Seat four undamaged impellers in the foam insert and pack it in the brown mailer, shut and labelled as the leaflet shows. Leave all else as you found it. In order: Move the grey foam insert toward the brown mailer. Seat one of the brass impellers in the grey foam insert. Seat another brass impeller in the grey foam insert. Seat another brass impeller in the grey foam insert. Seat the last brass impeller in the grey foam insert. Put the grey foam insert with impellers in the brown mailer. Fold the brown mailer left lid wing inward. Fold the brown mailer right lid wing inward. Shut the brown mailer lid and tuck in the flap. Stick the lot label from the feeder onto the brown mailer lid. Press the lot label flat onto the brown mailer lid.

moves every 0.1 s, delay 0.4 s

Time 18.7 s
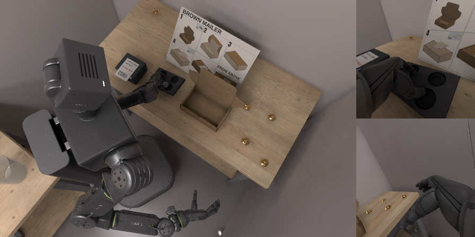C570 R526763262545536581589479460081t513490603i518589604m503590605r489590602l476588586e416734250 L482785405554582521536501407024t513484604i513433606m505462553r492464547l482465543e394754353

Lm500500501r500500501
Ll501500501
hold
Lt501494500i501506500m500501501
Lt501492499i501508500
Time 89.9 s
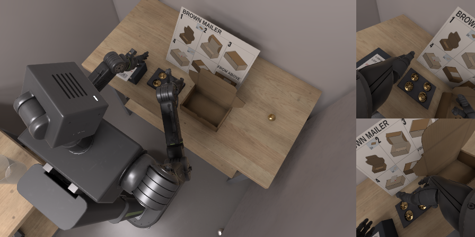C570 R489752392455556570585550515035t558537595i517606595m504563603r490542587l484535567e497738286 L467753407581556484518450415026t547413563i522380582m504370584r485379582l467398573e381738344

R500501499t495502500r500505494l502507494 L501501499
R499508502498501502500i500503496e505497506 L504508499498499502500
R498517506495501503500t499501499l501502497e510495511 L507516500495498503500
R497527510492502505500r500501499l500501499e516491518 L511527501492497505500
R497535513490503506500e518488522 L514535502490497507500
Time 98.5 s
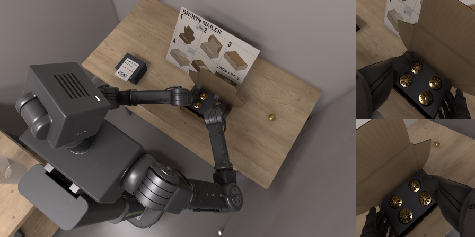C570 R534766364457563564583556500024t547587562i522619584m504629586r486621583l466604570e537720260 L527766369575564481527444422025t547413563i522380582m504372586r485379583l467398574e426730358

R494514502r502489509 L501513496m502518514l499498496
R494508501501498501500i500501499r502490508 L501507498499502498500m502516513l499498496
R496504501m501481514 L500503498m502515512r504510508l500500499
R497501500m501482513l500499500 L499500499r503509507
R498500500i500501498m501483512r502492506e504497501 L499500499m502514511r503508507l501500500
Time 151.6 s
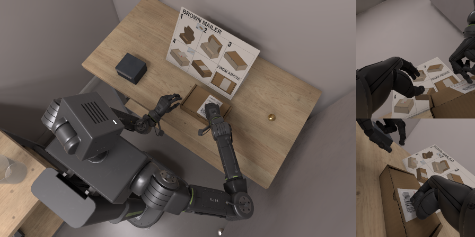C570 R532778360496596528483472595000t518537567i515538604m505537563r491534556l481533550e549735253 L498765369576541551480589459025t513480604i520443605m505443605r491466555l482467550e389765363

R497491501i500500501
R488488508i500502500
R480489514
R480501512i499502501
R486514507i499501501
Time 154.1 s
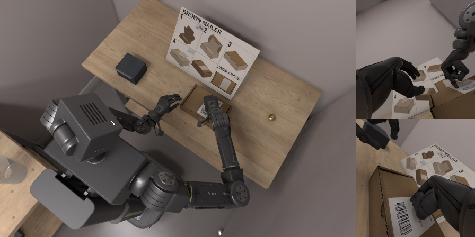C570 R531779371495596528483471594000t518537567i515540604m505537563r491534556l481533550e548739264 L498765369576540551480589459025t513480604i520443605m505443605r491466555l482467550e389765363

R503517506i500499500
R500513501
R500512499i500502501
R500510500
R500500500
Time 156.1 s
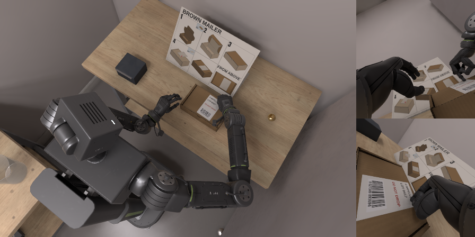C570 R547778371495596529483471594000t518537567i515540604m505537563r491534556l481533550e551735264 L498765369576540551480589459025t513480604i520443605m505443605r491466555l482467550e389764363

R479502472
R485514481
R493518492
R498515499
R499512499i499504502
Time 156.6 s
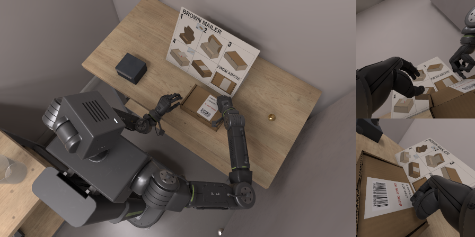C570 R545777368495596527484472595000t518537567i515541604m505537563r491534556l481533550e551734260 L499765370576541551480589459025t513480604i520443605m505443605r491466555l482467550e389765363

Ri500500501
Ri499503501
Ri500499500
hold
hold
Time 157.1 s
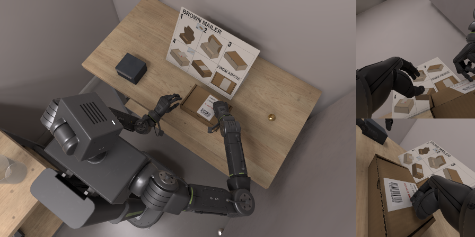C570 R542779364495596529483471594000t518537567i515540604m505537563r491534556l481533550e551734256 L498765369576540551480589459025t513480604i520443605m505443605r491466555l482467550e389764363

Ri500501500
hold
L501500502
Ri500499500 L501501503
hold
hold
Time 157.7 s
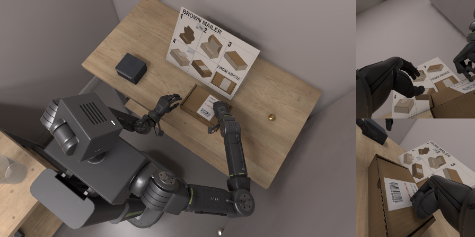C570 R542779363495596529483471594000t518537567i514540605m505537563r491534556l481533550e551734256 L498765369576540551480589459025t513480604i520443605m505443605r491466555l482467550e389765363

hold
hold
Ri500501500
R499510500
R499500500
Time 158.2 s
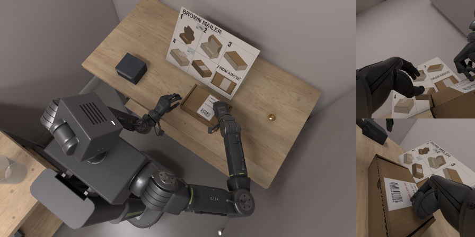C570 R542779363495596529483471594000t518537567i515540604m505537563r491534556l481533550e551734256 L498765369576540551480589459025t513480604i520443605m505443605r491466555l482467550e389764363

R497491498
R488488485i500502501
R480490472
R479502472i500501501
R486515481
R493518492
R498515499
R498512499
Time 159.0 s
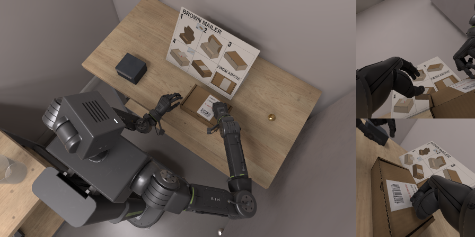C570 R540777360495596527483472595000t518537567i515540605m505537563r491534556l481533550e551732253 L499765370576541551480589459025t513480604i520443605m505443605r491466555l482467550e389765363

R498510499
R498501499i499501500
R499491500
R499489500i500501500
Ri500499500
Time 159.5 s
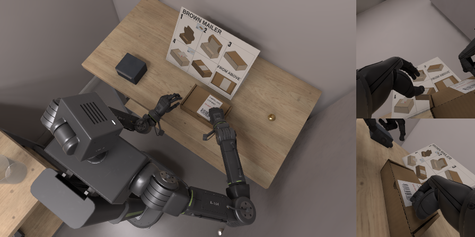C570 R537779356495596529483471594000t518537567i515539604m505537563r491534556l481533550e550732249 L498765369576540551480589459025t513480604i520443605m505443605r491466555l482467550e389764363

hold
hold
hold
hold
hold
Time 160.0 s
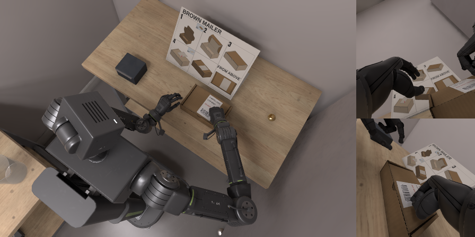C570 R537777356495596527483472595000t518537567i514541605m505537563r491534556l481533550e551731249 L499765370576541551480589459025t513480604i520443605m505443605r491466555l482467550e389765363

hold
L498499499
L497499498
hold
hold
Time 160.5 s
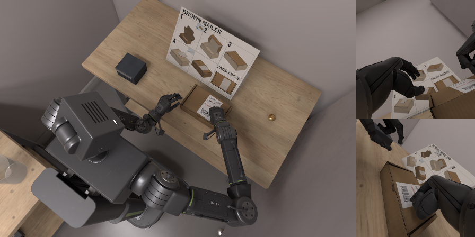C570 R536777356495596527483472595000t518537567i514540605m505537563r491534556l481533550e551731249 L498765370576541551480589459025t513480604i520443605m505443605r491466555l482467550e389764363

hold
hold
R499490500 L495495501t499506500i500493500m500493500
R500481498 L491490502t499512500i500488500m500487500
R508472492 L487483504t499516500i500484500m500484500
R517470484 L483479506t500517500i500483500m500483500
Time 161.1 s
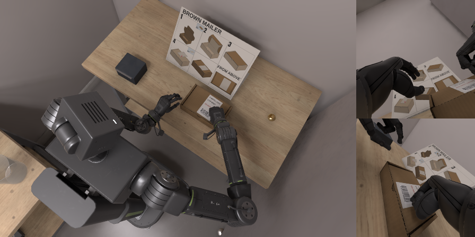C570 R536777356495596527483472595000t518537567i514540605m505537563r491534556l481533550e551731249 L498765369576541551480589459025t513480604i520443605m505443605r491466555l482467550e388765363

R527472476 L481476506t501515500i500483500m500483500e484490512
R533475471 L481476506t501515499i500486499m500485500
R537478468 L483478506t500510499
R537481468 L485482505
R534483471 L489488503
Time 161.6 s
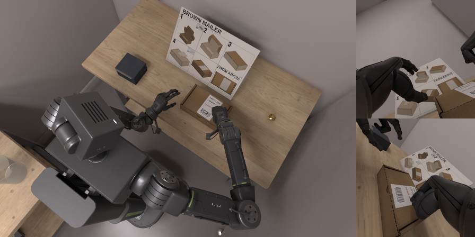C570 R540769353495596527483472595000t518537567i514540605m505537563r491534556l481533550e552726246 L494760371576541551480589459064t512498604i520422605m505422605r491466555l482467550e385763365

R528485476
R518490484
hold
hold
hold
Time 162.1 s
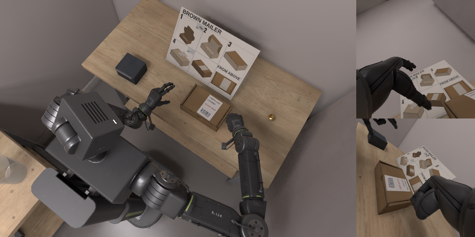C570 R554761341495596527483472595000t518537567i514540605m505537563r491534556l481533550e553712236 L489753373576541551480589459081t513511603i520411604m506410605r491466555l482467550e380760368

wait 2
Rt500500502i500503501
Rt499499515i499515503m499500509r500499504l500500501 L499499500
Rt497484532i500527504m499508527r500501521l501498512
Rt496464533i501540500m498532539r498523542l499509532
Rt496456519i503532498m499550530r498546540l495536538
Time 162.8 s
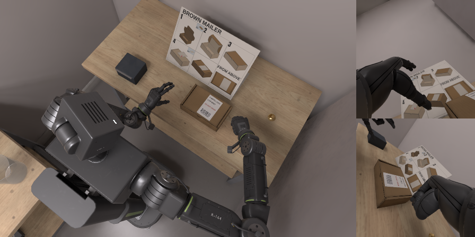C570 R558759338495596527483472595000t518537567i514540605m505537563r491534556l481533550e552709233 L488753373576541551480589459081t513511603i520411604m506410605r491466555l482467550e379759369

Rt498469505m499543513r498553521l495554522
Ri502510498r500529505l496543503
Rt500494498r500513498l500520495
Rt500497499r500507499l501507497
Rm500501500l500504498
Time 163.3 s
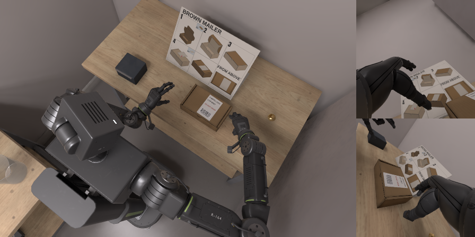C570 R558759338495596527483472595067t513499605i516582606m503575605r489565603l478554590e552709233 L488752373576541551480589459081t513511603i520411604m506410605r491466555l482467550e379759369

hold
hold
hold
hold
hold
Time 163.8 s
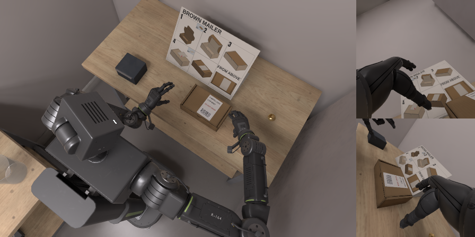C570 R558759338495596527483472595081t513489603i517587605m503589605r489590602l477587586e552709233 L488752373576541551480589459081t513511603i520411604m506410605r491466555l482467550e379759369

hold
hold
hold
hold
hold
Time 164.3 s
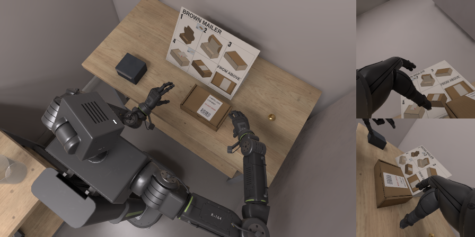C570 R558759338495596527483472595081t513489603i517587605m503589605r489591602l476588586e552709233 L488752373576541551480589459081t513511603i520411604m506410605r491466555l482467550e379759369

hold
hold
hold
hold
hold
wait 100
done
